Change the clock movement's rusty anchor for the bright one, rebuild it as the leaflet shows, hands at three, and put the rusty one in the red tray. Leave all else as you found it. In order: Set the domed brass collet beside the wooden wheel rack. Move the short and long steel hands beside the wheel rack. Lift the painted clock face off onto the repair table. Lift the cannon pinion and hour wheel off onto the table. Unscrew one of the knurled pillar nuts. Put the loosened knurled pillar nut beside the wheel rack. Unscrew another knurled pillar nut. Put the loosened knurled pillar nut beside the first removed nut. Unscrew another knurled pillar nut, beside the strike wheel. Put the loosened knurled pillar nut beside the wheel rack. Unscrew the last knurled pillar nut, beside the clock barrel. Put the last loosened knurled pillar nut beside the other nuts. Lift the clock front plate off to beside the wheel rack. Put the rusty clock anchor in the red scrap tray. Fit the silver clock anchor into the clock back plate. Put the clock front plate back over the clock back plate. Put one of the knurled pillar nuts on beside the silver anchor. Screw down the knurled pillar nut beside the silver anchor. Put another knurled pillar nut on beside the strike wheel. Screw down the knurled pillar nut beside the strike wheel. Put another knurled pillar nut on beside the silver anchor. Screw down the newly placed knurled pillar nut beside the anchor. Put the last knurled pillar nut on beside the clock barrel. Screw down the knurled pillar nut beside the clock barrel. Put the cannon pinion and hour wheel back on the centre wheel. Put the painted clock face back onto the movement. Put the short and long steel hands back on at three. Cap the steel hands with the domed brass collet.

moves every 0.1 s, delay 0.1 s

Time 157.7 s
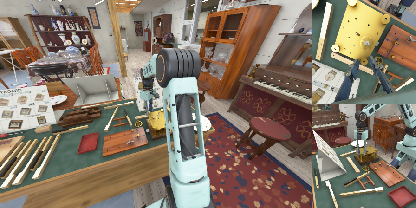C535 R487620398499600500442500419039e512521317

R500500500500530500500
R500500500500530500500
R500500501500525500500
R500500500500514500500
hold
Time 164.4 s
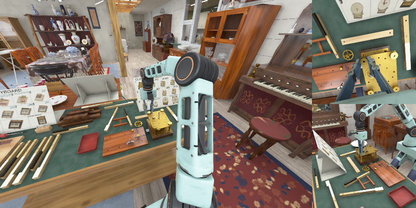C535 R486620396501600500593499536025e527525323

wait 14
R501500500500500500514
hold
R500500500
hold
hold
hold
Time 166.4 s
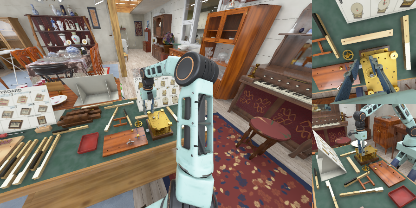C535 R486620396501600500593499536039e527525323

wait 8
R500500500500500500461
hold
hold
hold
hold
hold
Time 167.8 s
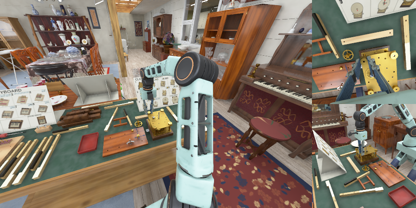C535 R486620396501600500593499536025e527525323

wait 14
R500500500500500500514
hold
hold
hold
hold
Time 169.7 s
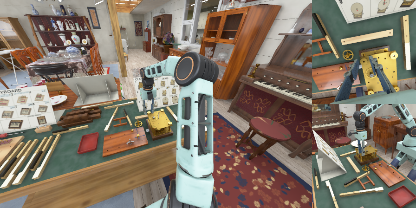C535 R486620396501600500593499536039e527525323

hold
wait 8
R500500500500506500500
R500500500500518500500
R500500500500527500500
R499500500500530500500
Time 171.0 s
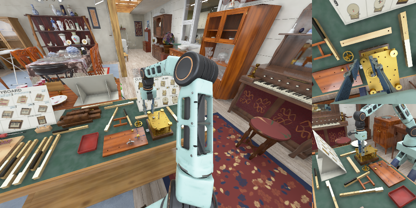C535 R486620396501600500596499529039e527525323

R499500500500530500500
R500500500500530500500
R500500500499530499500
R500500500499530499500
R499500500500530500500
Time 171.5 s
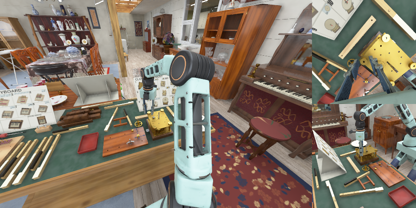C535 R486620397501600498594499467039e523524322

R500499500500530500500
R501499500500530499500
R500500500500530500500
R500500500500531500500
R500500500499530500500
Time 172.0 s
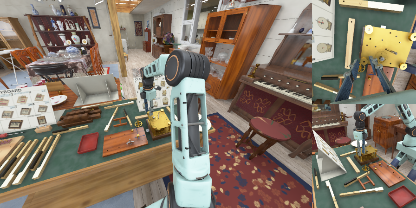C535 R486620397500600498561499421039e519523320

R500500500499529499500
R500501500500530499500
R500500500500530500500
R500500500500530500500
R500500500500530500500
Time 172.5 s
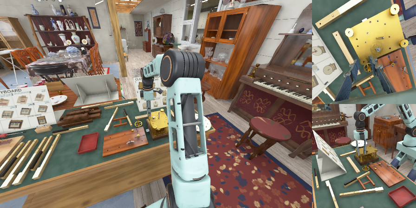C535 R487620398499600497507498400039e516522319

R499500500500530500500
R500500500500530499500
R500500500500530499500
R500500500500530500500
R501500500499530500500
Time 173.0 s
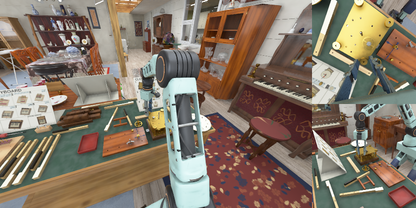C535 R487620398499600498456498410039e512522318

R500500500499530500500
R500500500500530500500
R500500500500530500500
R500500500500524500500
R500500500500512499500
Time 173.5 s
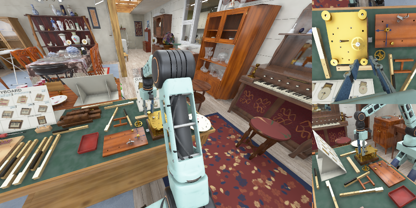C535 R488620397498600499411497454039e509522317

hold
R500500500500500500500
hold
hold
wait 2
R500500500500500500461
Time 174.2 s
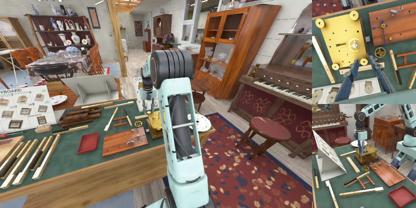C535 R488620397498600499407498464039e508522317

hold
hold
hold
hold
hold
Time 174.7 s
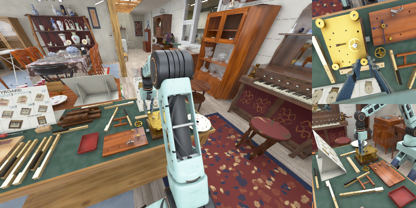C535 R488620397498600499407498464025e508522317

hold
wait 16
R500500500500497500500
R500500500500491500500
R500500500500486500500
R500500500500485500500
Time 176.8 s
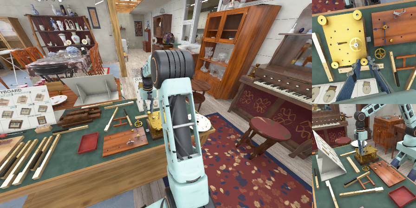C535 R488620397498600499410498456025e509522317

R500500500500485500500
R500500500500485500500
R500500500500485501500
R500500500500485501500
R500500500500485500500
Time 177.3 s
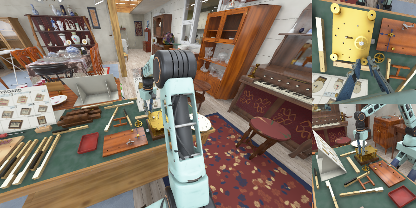C535 R487620398498600498425497434025e510522318

R500500500500485500500
R500500500500485500500
R500500500500485500500
R500500500500485501500
R500500500500485501500
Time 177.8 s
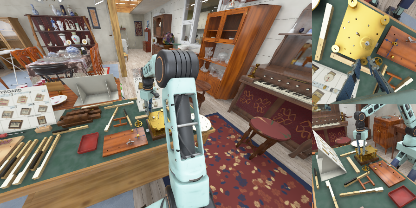C535 R487620398499600498450497414025e512522318

R500500499500485500500
R500500499500485500500
R500500500500485500500
R500500500500485500500
R500500500500488500500
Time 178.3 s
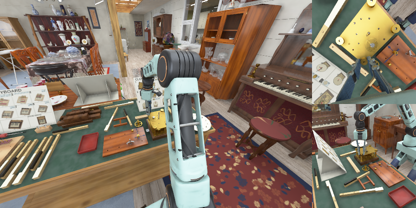C535 R487620398499600498477498403025e513522319

R500500500500494500500
hold
hold
R500500499500493500500
R500500500500478500500
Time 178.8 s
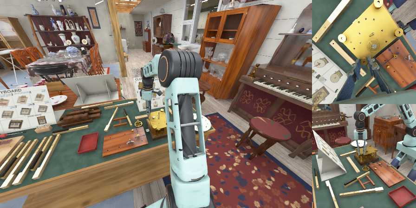C535 R487620398499600498486498401025e514522319

R500500500500467501500
R500500500500464501500
R500500500500464500500
R500500500501464500500
R500500500501464501500
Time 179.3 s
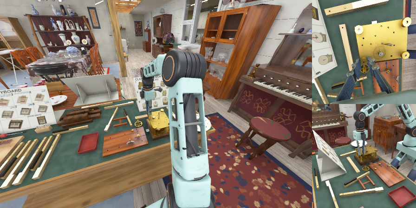C535 R486620398501600498547498412025e517523320

R500500500500464501500
R500500500500464501500
R500500500500464501500
R500500499500463501500
R500500500501464501500
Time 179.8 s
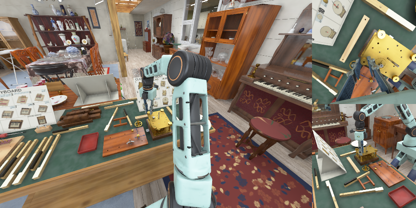C535 R486620397501600498592498462025e521524322

R500500500501464501500
R500500500500464501500
R500500500500463501500
R500500500500471501500
R500500500500486501500
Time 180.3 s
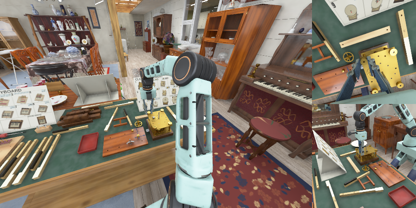C535 R486620397502600500596499529025e526525323

R500500500500496501500
hold
hold
R500500500500500500500
hold
R500499500
hold
R500498500
hold
R500500500
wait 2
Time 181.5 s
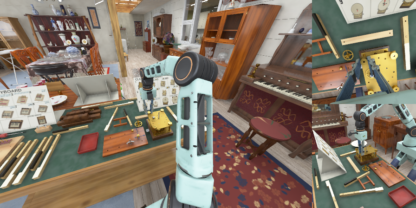C535 R486620397501600500593499536025e527525323

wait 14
R500500500500500500515
R500500500500500500514
hold
hold
hold
